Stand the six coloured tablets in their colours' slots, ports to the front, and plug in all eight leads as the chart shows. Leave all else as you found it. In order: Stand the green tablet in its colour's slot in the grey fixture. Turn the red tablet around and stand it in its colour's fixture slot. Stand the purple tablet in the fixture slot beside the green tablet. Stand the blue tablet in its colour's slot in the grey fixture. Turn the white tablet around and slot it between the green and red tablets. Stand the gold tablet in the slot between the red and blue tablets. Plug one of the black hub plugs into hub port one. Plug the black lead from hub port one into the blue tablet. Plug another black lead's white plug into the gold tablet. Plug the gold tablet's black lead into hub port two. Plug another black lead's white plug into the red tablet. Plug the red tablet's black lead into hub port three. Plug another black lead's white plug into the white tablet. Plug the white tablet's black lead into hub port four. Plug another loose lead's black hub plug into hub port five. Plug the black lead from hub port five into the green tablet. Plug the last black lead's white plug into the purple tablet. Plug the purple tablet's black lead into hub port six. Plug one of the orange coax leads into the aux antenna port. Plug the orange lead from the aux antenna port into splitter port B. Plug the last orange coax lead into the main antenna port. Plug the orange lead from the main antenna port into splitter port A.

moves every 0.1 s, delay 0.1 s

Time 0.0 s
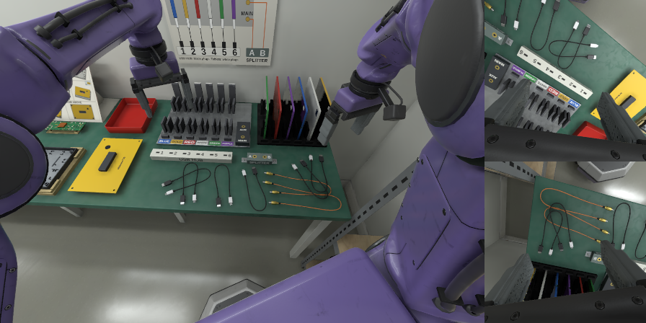C553 R563588342500600500407500464094e532503270 L453580359500600500407500464094e441530276 E479552

hold
R500498500 L500497500
R500491500e500492500 L500491500e500492500
R500482500e500483500 L500482500e500483500
R500473500e500475499 L500473500e500475500
R500467499e501471498 L500467499e501472500
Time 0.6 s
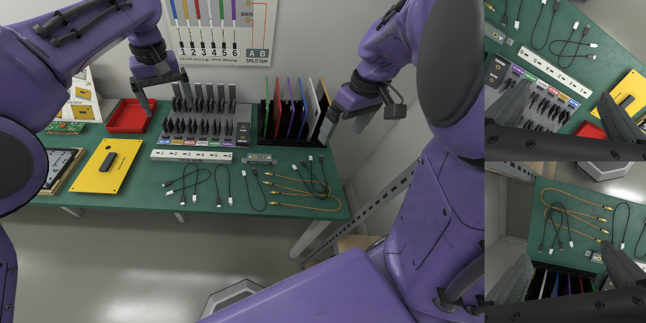C553 R563587342500600500407500464094e532502270 L453579359500600500407500464094e441529276 E479552

R500466499e501471498 L500466499e501472500
R500468500e500471499 L500469500e501472500
R500471500e500471500 L500471500e500471500
R500471500e500471500 L500471500e500471500
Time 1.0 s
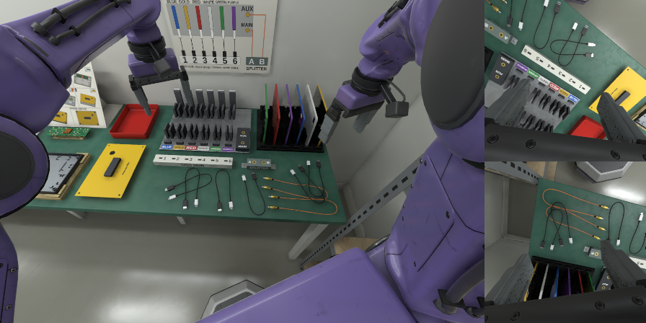C553 R563586342500600500407500464094e532502269 L453578359500600500407500464094e441529276 E479552

R500472500e500471500 L500472500e500471500
R500475500e500471502 L500475500e499471500
R500482500e499476503 L500482500e499475500
hold
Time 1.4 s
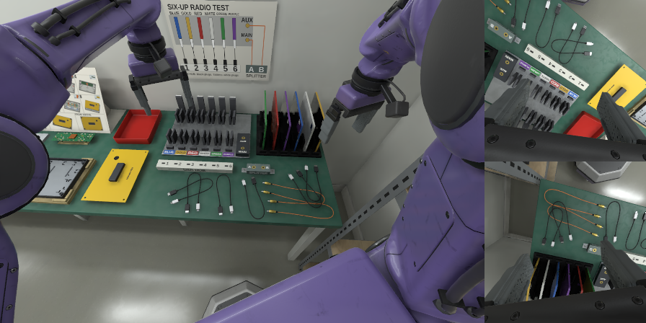C553 R563586342500600500407500464094e532502270 L453578359500600500407500464094e441529276 E479552

hold
hold
hold
hold
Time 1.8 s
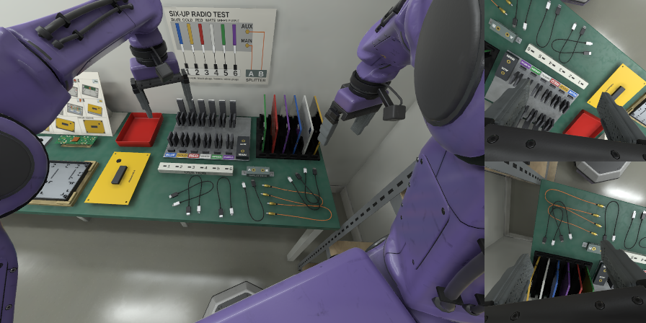C553 R563588342500600500407500464094e532503270 L453580359500600500407500464094e441530276 E479552

hold
B504500503
B515500512
L499501501 B530501525
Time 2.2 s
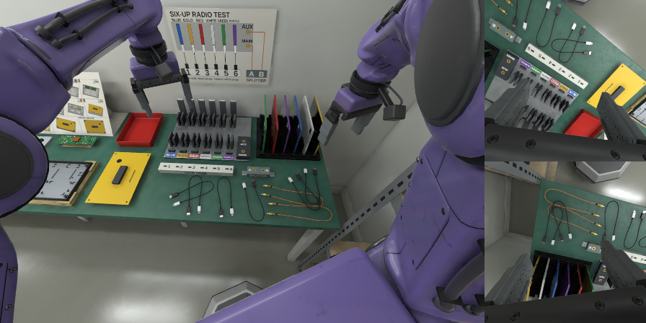C552 R563588342500600500407500464094e531503270 L453579359500600500407500464094e441530276 E479552

R496502505 L496503504 B544501537
B554502545
B561503551
L497501501 B564503554
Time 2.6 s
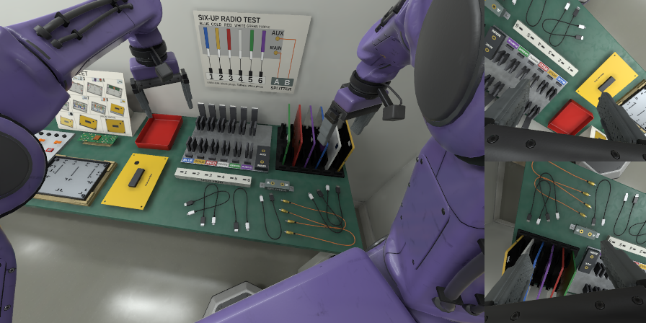C553 R563588342500600500407500464094e533503267 L453580358500600500407500464094e442530274 E479552

B562503551
B555503546
B545502538
B533501526
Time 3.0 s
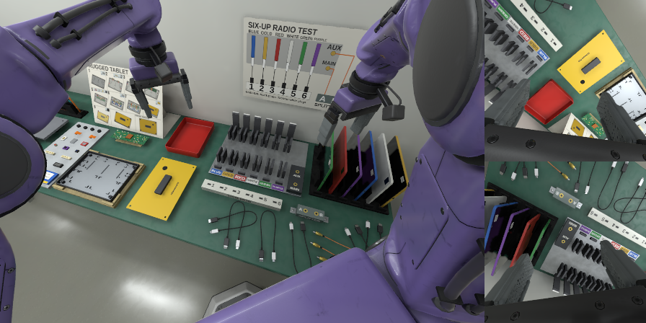C553 R563588342500600500407500464094e532503269 L453580358501600500407500464094e441530275 E479552

R502498496 B518501513
R504498495 L505497496 B511500500
B517500484
B533499468
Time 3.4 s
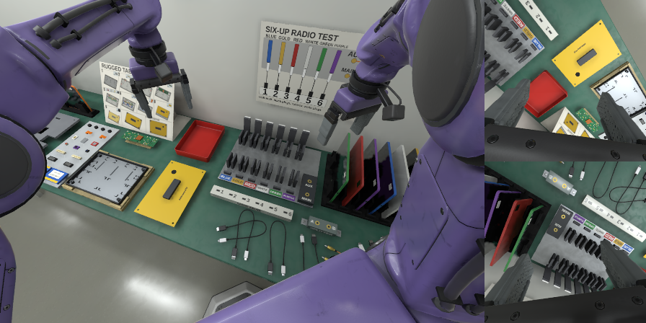C553 R563588342500600500407500464094e532503270 L453580359501600500407501464094e441530275 E479552

R500502504 B547499456
L498506511 B555498448
B556498447
B550498451
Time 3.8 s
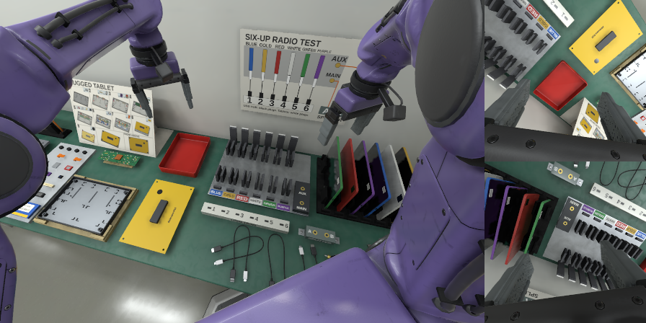C553 R564588342500600500407500464094e533503267 L454580358501600500407500464094e442530271 E479552

L504496495 B539499463
B523499477
hold
R498498496 L497498495
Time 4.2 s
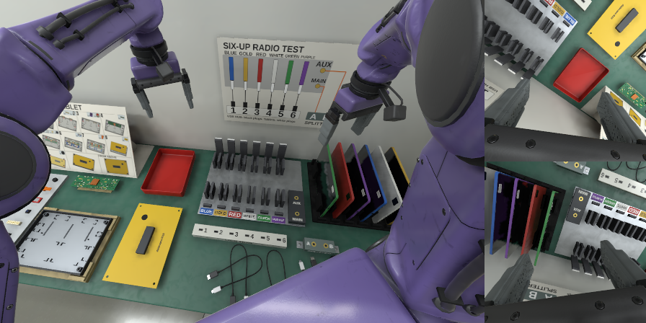C553 R563588341500600500407500464094e531503269 L453580358500600500407500464094e440530274 E479552

hold
hold
hold
hold
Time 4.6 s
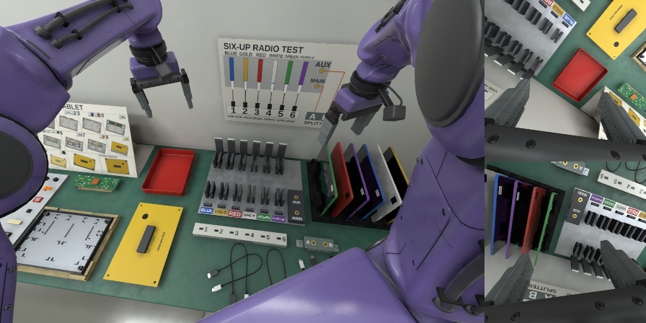C552 R563588342500600500407500464094e532503271 L453580359500600500407500464094e441530276 E479552

hold
R500499499
hold
hold
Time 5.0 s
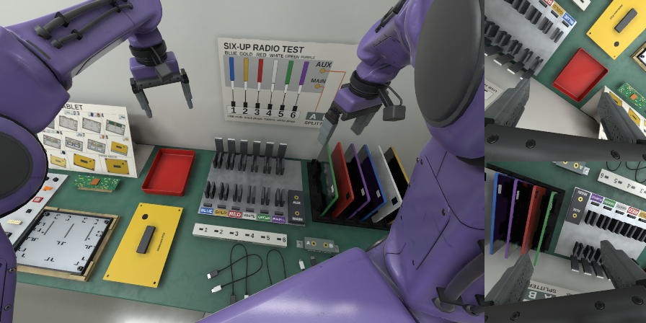C553 R563588342500600500407500464094e532503270 L453580359500600500407500464094e441530276 E479552

hold
hold
R505510503500504500500 L497501493499496497500
R510521505500509500494 L494502485498492493500
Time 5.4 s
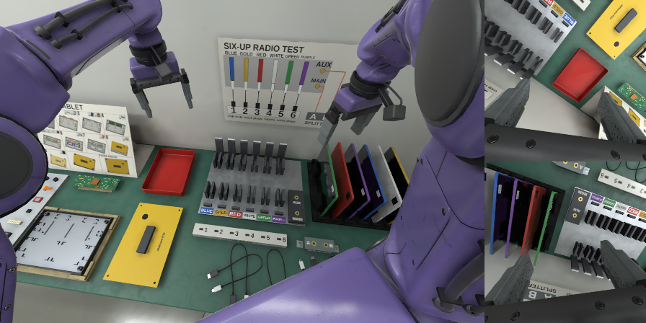C553 R563588342500600500407500464094e532503270 L453580358500600500407500464094e441530276 E479552

R516536510500515500500 L489503473497487487500
R521546515500519500460 L486504465496483482500
R525554519500522500460 L483504459494479478500
R527558520501524500482e511518555 L481504455493475475500
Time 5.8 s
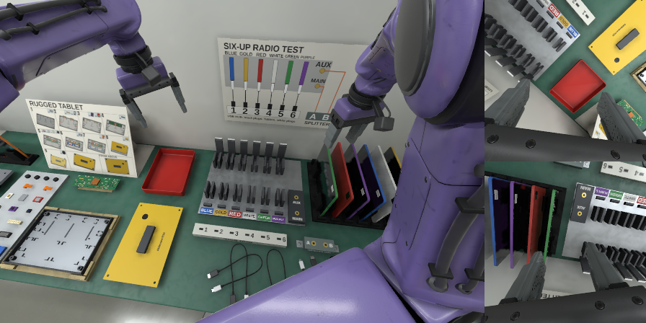C553 R568599345500600500402499479048e533504278 L450581351513599498413511451094e434523270 E479552

R526556519501524499500 L481503452492473473500
R523552516501522499500 L480503449492473472500
R519543514501518499500 L480503449492473472500
R515534511501514499500 L479503450492473472500
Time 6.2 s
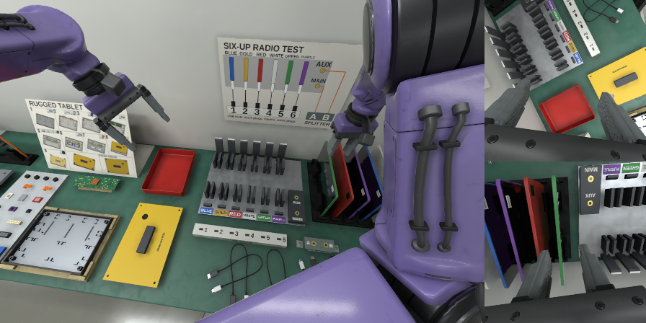C553 R576616351499600499400500503040e537510294 L444582337541591499436528429094e419515257 E479552

R510522507501509499500 L480503451492473472500
L478502452492473472500
R502504502 L477502452492473472500
L475501452493473472500
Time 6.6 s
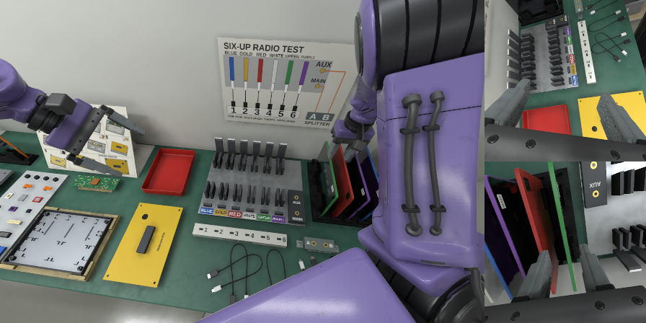C553 R579623353500600500401500513040e539514302 L437583322564576508468536412094e403514241 E479552

L475500452493473472500
L478501453492475473500e462528429
L489502459491483478500e450556434
L494502471493489484500e441590441
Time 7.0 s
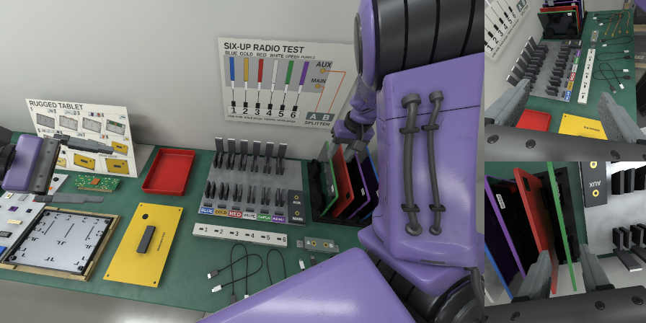C553 R579623353500600500401500513040e540514302 L430583308579556524505533406094e390519220 E479552

L491501483497490490500e445610450
L487500491499490493500e461603460
L486499493499490494500e478586470
L491499491499492494500e490571478
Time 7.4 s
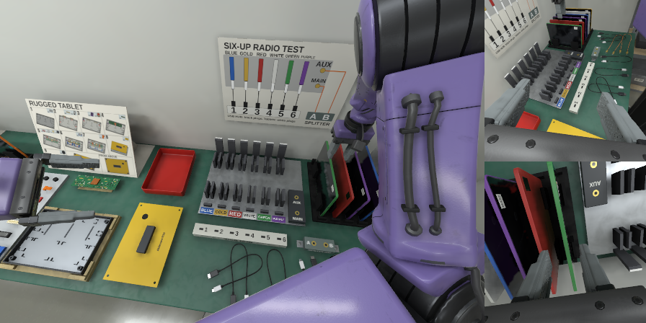C553 R579622353500600500401500513040e540514302 L427583301583547530519528406094e374547203 E479552

L495499490498493494500
L495500489498493493500
L492500485498491491500e510585482
L488501481497488488500e518582478
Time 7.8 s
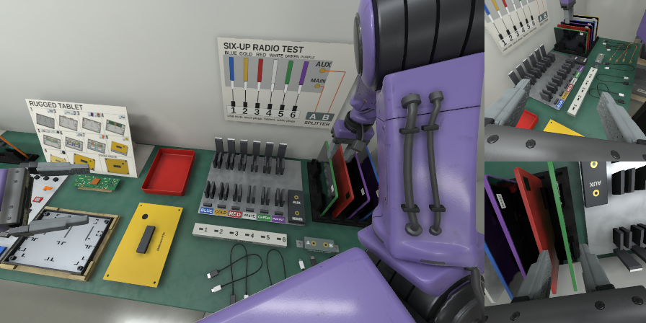C553 R579623353500600500401500513040e539514302 L425583298583542536528524407094e371569197 E479552

L488501481497488489500e521564476
L490501484497490491500
L495500490
hold
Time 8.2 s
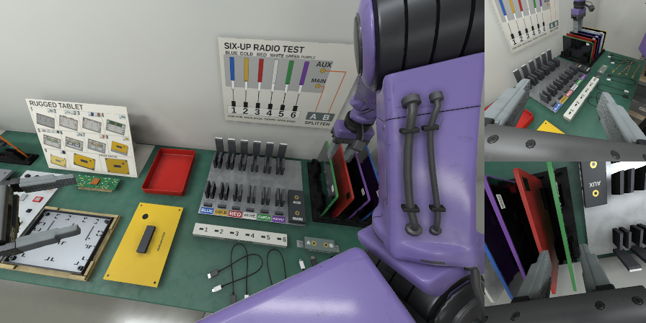C553 R579622353500600500401500513040e540514302 L422583293583534545541518411094e376591190 E479552

hold
hold
hold
L500500499
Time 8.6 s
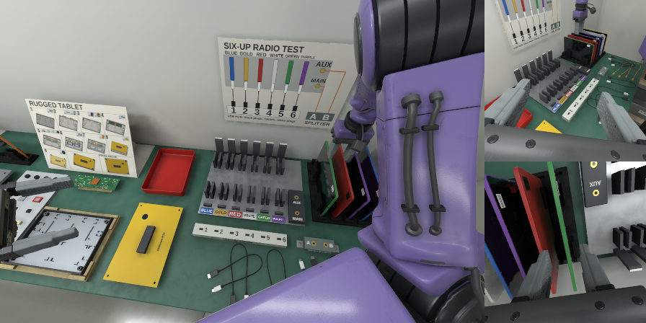C553 R579623353500600500401500513040e540514302 L421583292583533546543517411094e378594188 E479552

R501503499500500500503
R500513499
R499525499500500501491
R498538500
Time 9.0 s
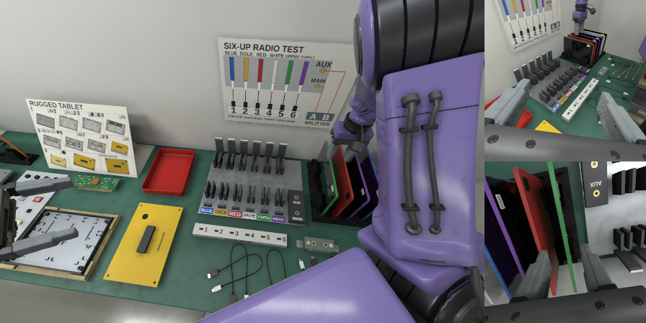C553 R579624353500600500401500513042e540514303 L421583292583533546543517411094e378594189 E479552

R499546500500500501497e510519526
R499547500
R501542500
R500532500
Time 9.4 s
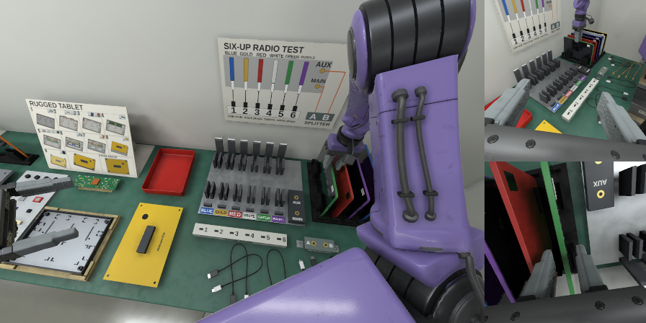C553 R578638353499600500401499513031e543519309 L421583292583533546543517411094e378594188 E479552

R501522500
R500513499
R500506499500500500503
hold
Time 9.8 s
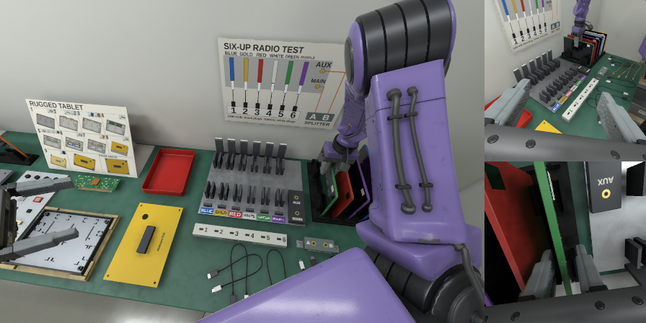C553 R578645353499600500401499513031e545524314 L421584292583533546543517411094e378594188 E479552

R500500500500500500466
R500500500
hold
hold
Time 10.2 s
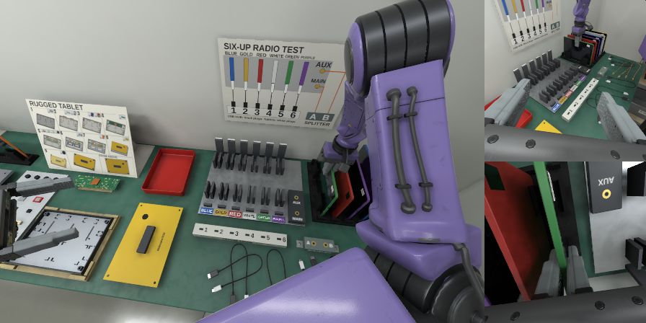C553 R579645353500600500401499513012e546524314 L421584292583533546542517411094e378594188 E479552

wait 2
R500492500
R500484500
R501469500
R501456499
R496441498e481475467
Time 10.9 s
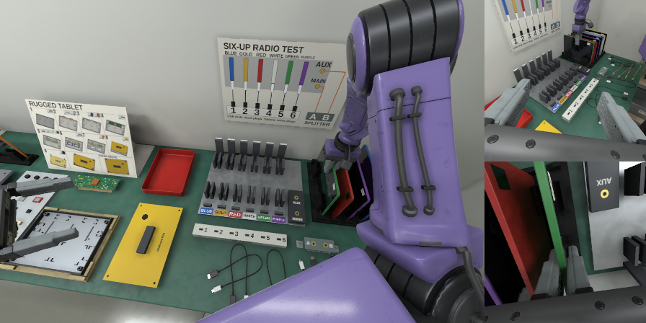C553 R578641353499600500401499513012e545522312 L421584292583533546542517411094e377594188 E479552

R489434497
R468442498
R447457500
R429474503e464492467
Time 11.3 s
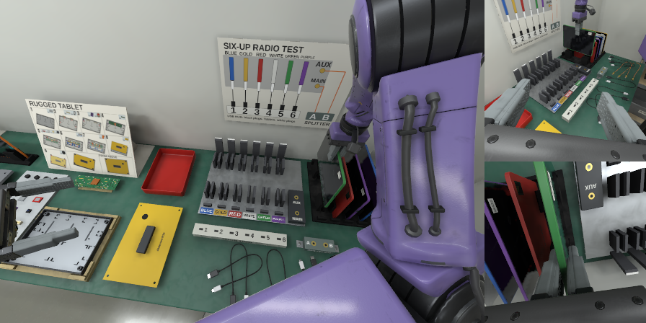C553 R574622353499600500401499513012e538514302 L421583292583533546542517411094e377594188 E479552

R420486506e473494473
R417495508e487494481
R418502509500500500500e497496490
R424508510e502499499
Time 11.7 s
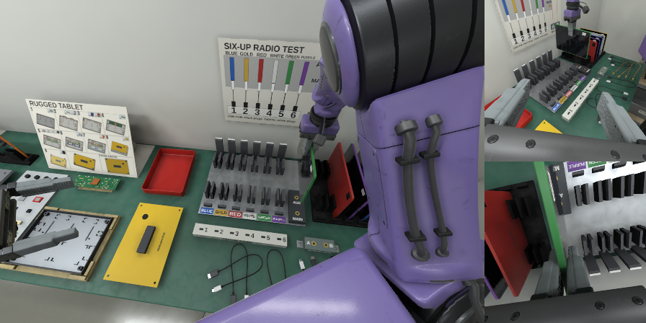C553 R551618354500600500401500513012e529512293 L421584292583533546542517411094e378594188 E479552

R432512510e500504506
R444515508e500506511
R457515505e500507512
R473511503e502505509
